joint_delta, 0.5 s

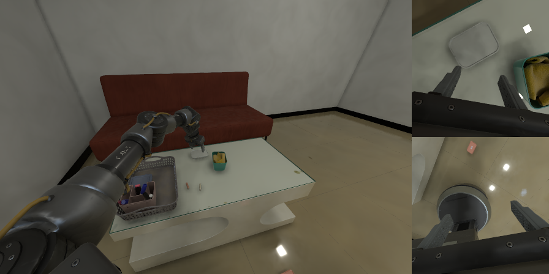R joints 156 41 -104 139 -69 55 -168, 300 -240 805, 0 0 -100, 0 -100 0, 110. L joints 95 29 -115 39 -59 14 110, 748 442 525, 34 3 -94, 6 -100 -2, 70. Torso joints 317. Camera 129 43 1038, 76 41 -50, 48 -88 0

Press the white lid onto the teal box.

R500501500501500500500500 L379547564506752368507500
